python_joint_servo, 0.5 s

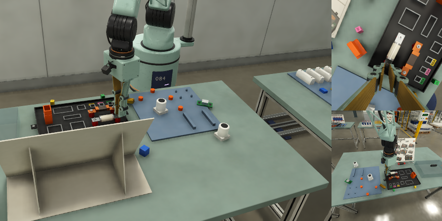R joints 34 33 112 0 35 37, 610 -390 857, 1 0 -100, -95 -32 0, 13. Torso joints 5. Base. Camera 1671 -719 1617, -74 37 -56, 38 92 10
arm.servo_j([0.594, 0.574, 1.957, 0.004, 0.606, 0.648])
arm.gripper.move(0.013)
torso.move(0.005)
base.move(0.000, 0.000, 0.000)

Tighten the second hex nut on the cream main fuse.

arm.servo_j([0.604, 0.573, 1.961, -0.005, 0.607, -0.055])
arm.gripper.move(0.000)
